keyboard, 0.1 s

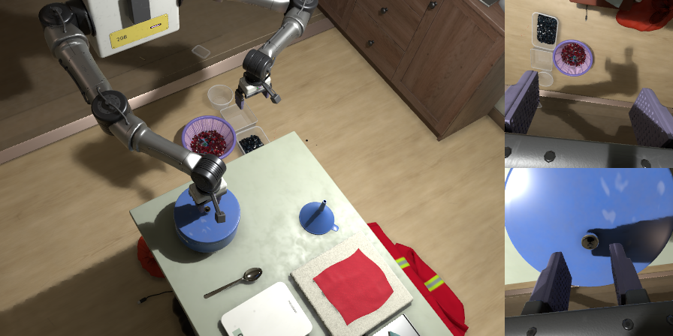R -5 1335 670, 0 100 0, -84 0 -54, 42. L 132 1389 1105, 0 100 0, -84 0 -54, 94. Base. Camera 2227, 8 86 51, 100 -9 0

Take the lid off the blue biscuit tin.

R> d1 f3 s1 x2
